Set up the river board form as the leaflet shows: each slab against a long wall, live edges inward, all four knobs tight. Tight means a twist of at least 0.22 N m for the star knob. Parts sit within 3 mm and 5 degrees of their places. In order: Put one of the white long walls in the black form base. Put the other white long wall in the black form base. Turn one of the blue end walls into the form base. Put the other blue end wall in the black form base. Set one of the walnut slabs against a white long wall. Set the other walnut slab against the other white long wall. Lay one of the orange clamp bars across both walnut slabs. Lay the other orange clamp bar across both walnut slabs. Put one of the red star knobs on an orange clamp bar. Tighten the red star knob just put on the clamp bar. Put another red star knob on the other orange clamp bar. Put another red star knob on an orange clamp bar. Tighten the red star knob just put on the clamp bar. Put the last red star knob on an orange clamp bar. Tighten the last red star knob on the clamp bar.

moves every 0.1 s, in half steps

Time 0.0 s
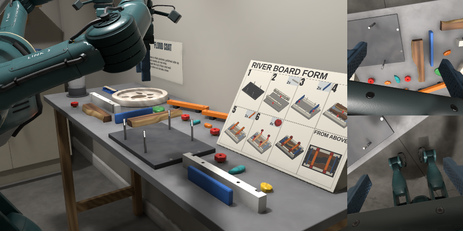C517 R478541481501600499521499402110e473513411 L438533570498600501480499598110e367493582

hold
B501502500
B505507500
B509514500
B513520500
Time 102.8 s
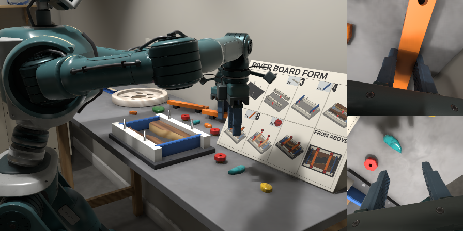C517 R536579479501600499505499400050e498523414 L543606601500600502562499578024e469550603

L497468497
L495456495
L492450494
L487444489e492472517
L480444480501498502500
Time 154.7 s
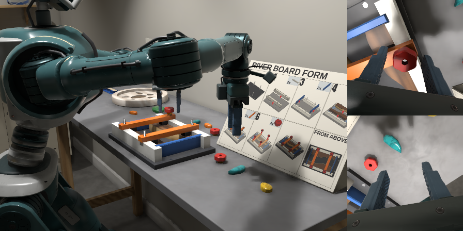C517 R536579479501600499505499400050e498523414 L493589569501600502600499500052e446554623

L500500500500440500500
L498500501500440500500
L498500501500440500500
L500500500500440500500
L500500500500440500500
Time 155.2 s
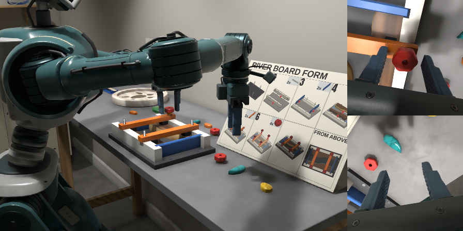C517 R536579479501600499505499400050e498523414 L491589569500600502584499554052e446555623

L500500500500440500500
L500500500500440500500
L500500500500440500500
L500500500500440500500
L500500500500452500500
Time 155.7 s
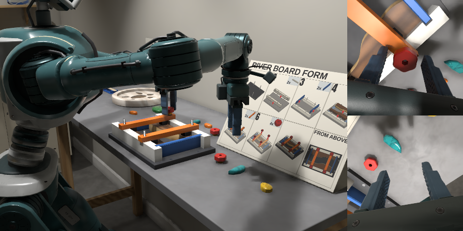C517 R536579479501600499505499400050e498523414 L491589568498600502542499591052e446556622

hold
L500500500500496500500
hold
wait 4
L500500500500500500494
hold
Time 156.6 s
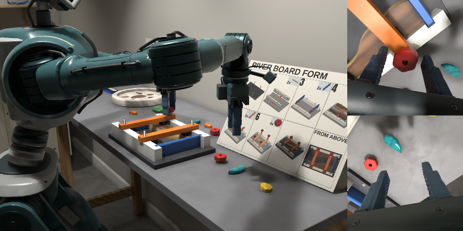C517 R536579479501600499505499400050e498523414 L491589568498600502537499593052e446557622

hold
L500500500500500500494
hold
L500500500500500500494
hold
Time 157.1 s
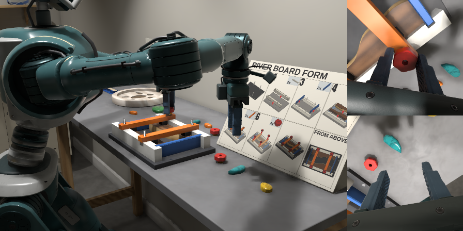C517 R536579479501600499505499400050e498523414 L491589568498600502537499593035e446557622

L500500500500500500494
hold
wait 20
L500500500500518500500
L500500500500548500500
L500500500500570500500
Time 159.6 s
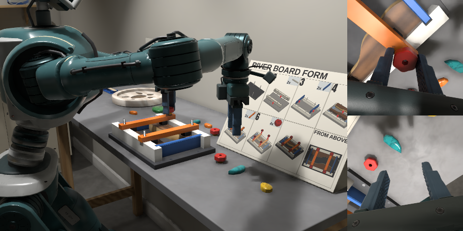C517 R536579479501600499505499400050e498523414 L491589568499600502552499585034e446556622

L500500500500578500500
L500500500500578500500
L500500500500578500500
L500500500500578500500
L500500500500578500500
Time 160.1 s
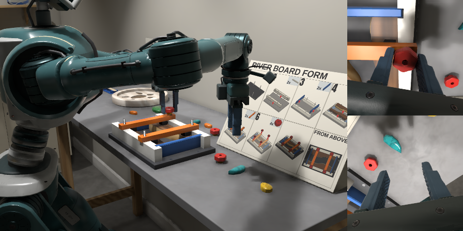C517 R536579479501600499505499400050e498523414 L492590569500600502596499528034e446555623

L500500500500578500500
L500500500500580500500
L500500500500580500500
L500500500500578500500
L500500500500578500500
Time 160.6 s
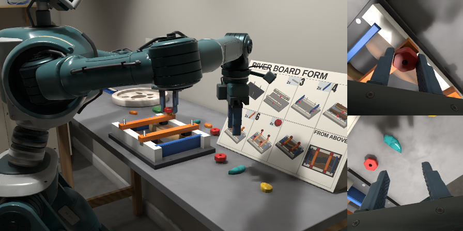C517 R536579479501600499505499400050e498523414 L493590568502600501589499455034e446554623

L500500500500578500500
L500500500500578500500
L500500500500578500500
L500500500500578500500
L500500500500578500500
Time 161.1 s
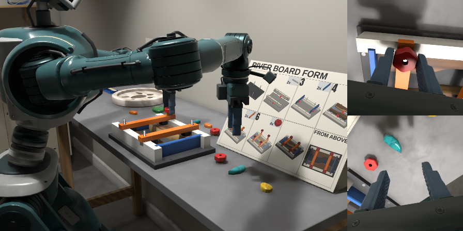C517 R536579479501600499505499400050e498523414 L494590567502600500535499406034e446553624

L500500500500580500500
L500500500500578500500
L500500500500578500500
L500500500500562500500
L500500500501530502500
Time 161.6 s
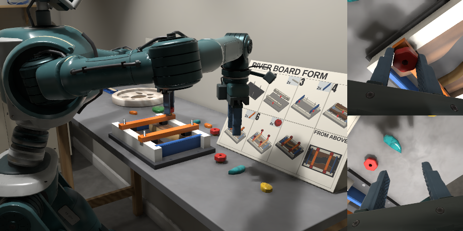C517 R536579479501600499505499400050e498523414 L493590566502600499470499405034e445552624

hold
L500500500500500500500
hold
L500500500500500500518
hold
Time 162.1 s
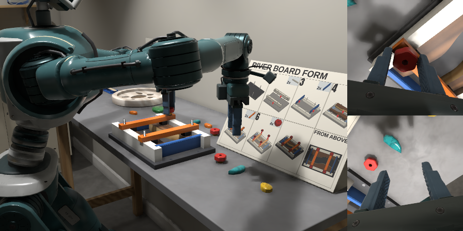C517 R536579479501600499505499400050e498523414 L493590566501600499463499407039e446552624

hold
hold
hold
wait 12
L500500500500486500500
L500500500500462500500
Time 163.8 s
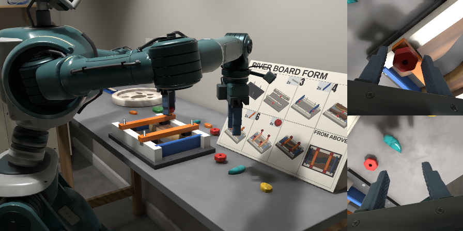C517 R536579479501600499505499400050e498523414 L493590566501600499471499404052e446552624

L500500500500444500500
L500500500500440500500
L500500500500440500500
L500500500500440500500
L500500500500440500500
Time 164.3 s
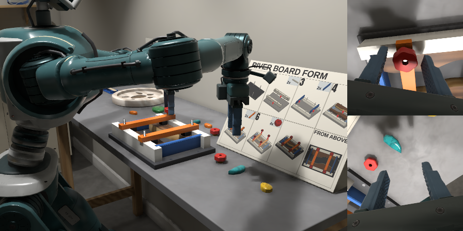C517 R536579479501600499505499400050e498523414 L494590567502600500528499404052e446554624

L500500500500440500500
L499500498500438500500
L499500498500438500500
L500500500500440500500
L500500500500440500500
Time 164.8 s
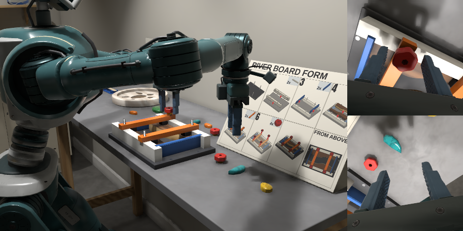C517 R536579479501600499505499400050e498523414 L493590568502600501576499435052e446555623

L500500500501440502500
L500500500502440501500
L501500502502440499500
L501500502499440498500
L500500500500438500500
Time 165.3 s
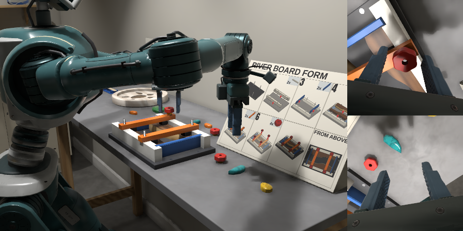C517 R536579479501600499505499400050e498523414 L493590569501600502599499487052e446556623

L500500500500438500500
L500500500500440500500
L498500501500440500500
L500500500500440500500
L499500498500440500500
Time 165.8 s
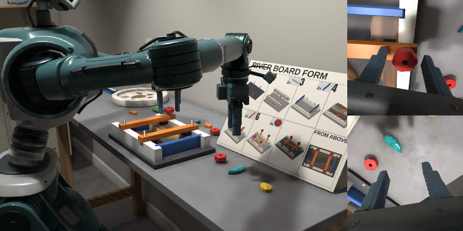C517 R536579479501600499505499400050e498523414 L492590569500600502590499544052e446558622

L499500498500440500500
L500500500500440500500
L500500500500440500500
L500500500500438500500
L500500500500440500500
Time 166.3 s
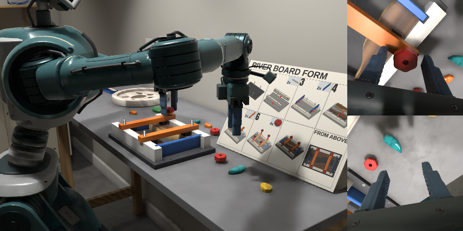C517 R536579479501600499505499400050e498523414 L491590568499600502551499586052e446560621

L500500500500454500500
L500500500500478500500
hold
hold
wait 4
L500500500500500500494
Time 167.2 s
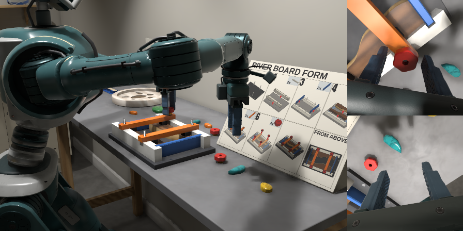C517 R536579479501600499505499400050e498523414 L490590568498600502537499593052e446560621

hold
L500500500500500500494
L501500502500500500494
L501500502500500500494
L500500500500500500494
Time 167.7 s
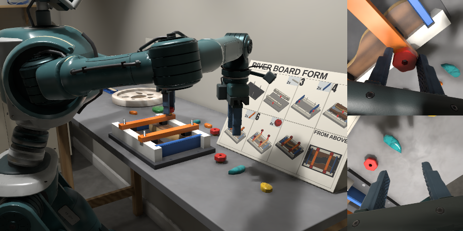C517 R536579479501600499505499400050e498523414 L491590568498600502537499593037e446560621

L500500500500500500494
L500500500
hold
L500500500500500500494
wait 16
L500500500500518500500
L500500500500548500500
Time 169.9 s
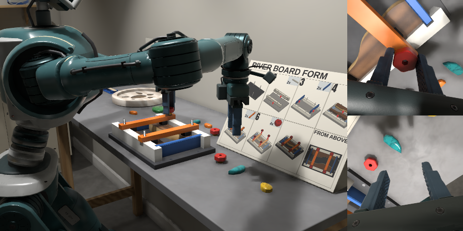C517 R536579479501600499505499400050e498523414 L491590568499600502547499588034e446560621

L500500500500570500500
L500500500500578500500
L500500500500578500500
L500500500500578500500
L500500500500578500500
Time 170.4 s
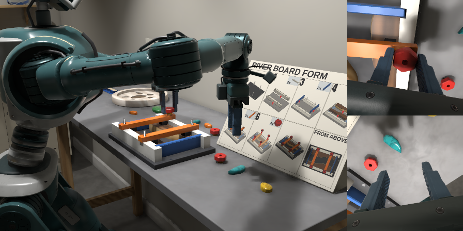C517 R536579479501600499505499400050e498523414 L492590569500600502594499534034e446558622

L500500500500580500500
L500500500500580500500
L500500500500578500500
L500500500500578500500
L500500500500578500500
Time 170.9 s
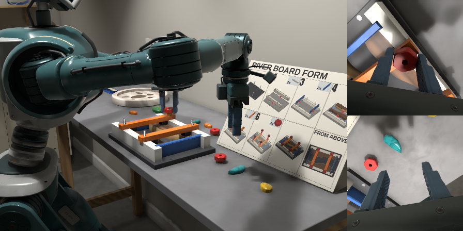C517 R536579479501600499505499400050e498523414 L493590568502600502592499461034e446557622

L500500500500578500500
L500500500500578500500
L500500500500578500500
L500500500501578502500
L500500500501578502500
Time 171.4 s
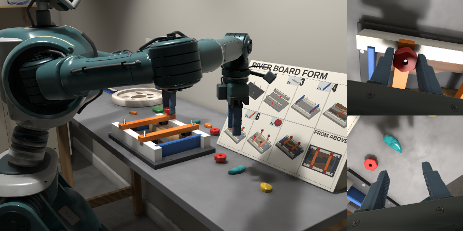C517 R536579479501600499505499400050e498523414 L494590567502600500541499409034e446556623

L500500500500580500500
L500500500500578500500
L500500500500578500500
L500500500500578500500
L500500500500560500500
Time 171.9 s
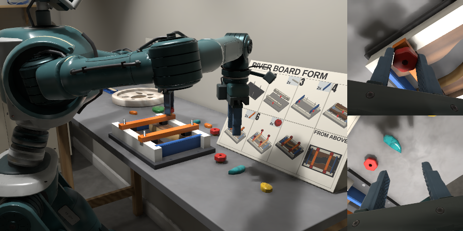C517 R536579479501600499505499400050e498523414 L493590566502600499470499405034e446554623

L500500500500530500500
hold
hold
L500500500500500500518
hold
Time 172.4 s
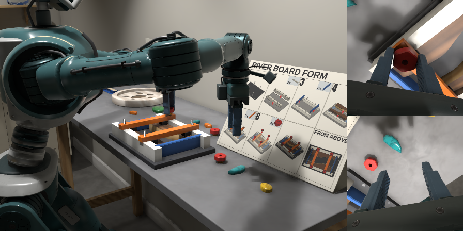C517 R536579479501600499505499400050e498523414 L493590566501600499463499407039e446554623

hold
hold
hold
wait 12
L500500500500486500500
L500500500500462500500
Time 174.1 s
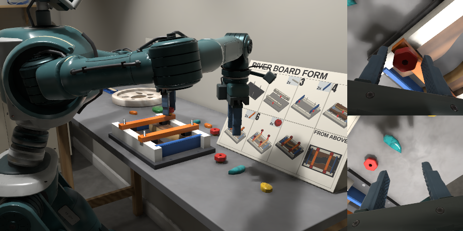C517 R536579479501600499505499400050e498523414 L493590566501600499467499406052e446554623

L500500500500444500500
L500500500500440500500
L500500500500440500500
L500500500500440500500
L498500501502440499500
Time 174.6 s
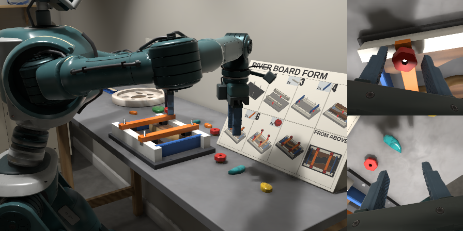C517 R536579479501600499505499400050e498523414 L494590567502600500521499402052e446556623

L498500501502438499500
L500500500500438500500
L501500502500440500500
L501500502500440500500
L500500500500440500500
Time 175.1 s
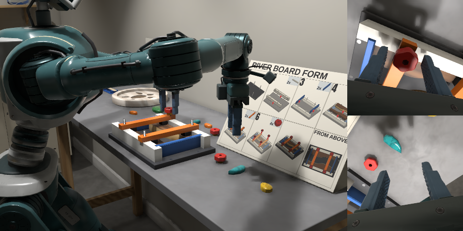C517 R536579479501600499505499400050e498523414 L493590568502600501572500430052e446557622

L500500500500440500500
L500500500500440500500
L500500500500440500500
L499500498500440500500
L499500498500440500500
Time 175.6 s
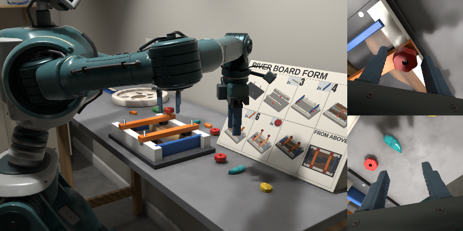C517 R536579479501600499505499400050e498523414 L493590568501600502598500481052e446558622

L500500500500438500500
L500502500500438500500
L500502500500440500500
L500500500500440500500
L500498500500440500500
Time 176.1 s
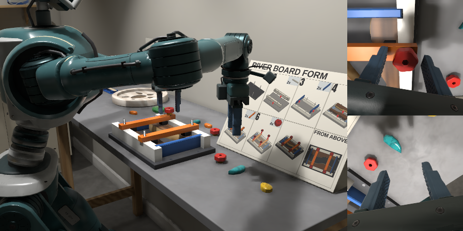C517 R536579479501600499505499400050e498523414 L492590569500600502592499538052e446560621

L500500500500440500500
L500500500500438500500
L500500500500438500500
L500500500500440500500
L500500500500440500500
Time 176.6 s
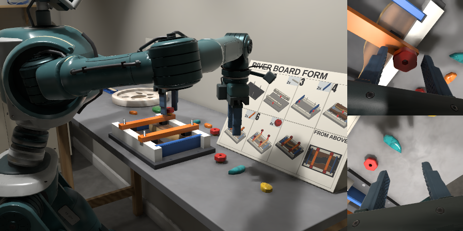C517 R536579479501600499505499400050e498523414 L491590568499600502561499580052e446562620

L500500500501454502500
L502500499500478500500
hold
L500500500
hold
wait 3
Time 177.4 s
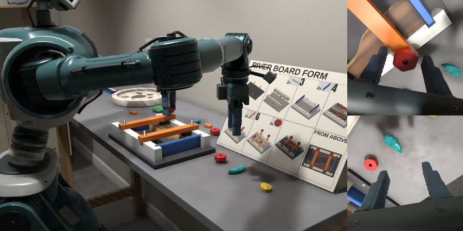C517 R536579479501600499505499400050e498523414 L491590568498600501537499593052e446563620

L500500500500500500494
hold
hold
L500500500500500500494
hold
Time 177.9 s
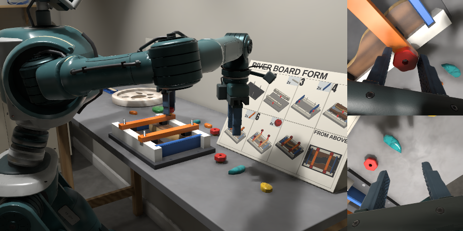C517 R536579479501600499505499400050e498523414 L491590568498600501537499593040e446563620

L500500500500500500494
hold
L500500500500500500494
hold
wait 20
L500500500500518500500
